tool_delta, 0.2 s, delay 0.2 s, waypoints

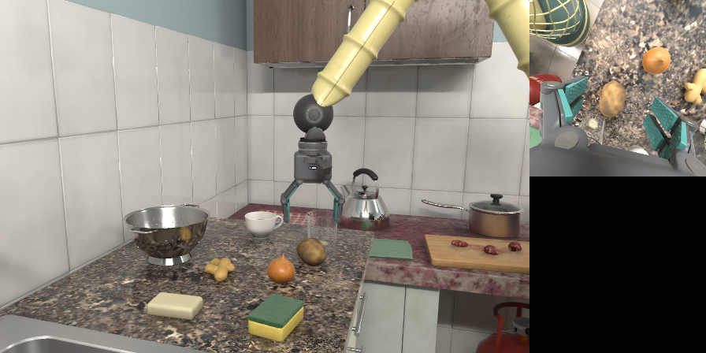R 106 269 962, 0 100 -1, -100 0 6, 99. Camera 388, 0 18 98, 100 0 0

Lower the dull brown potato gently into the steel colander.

R462499532499499489500
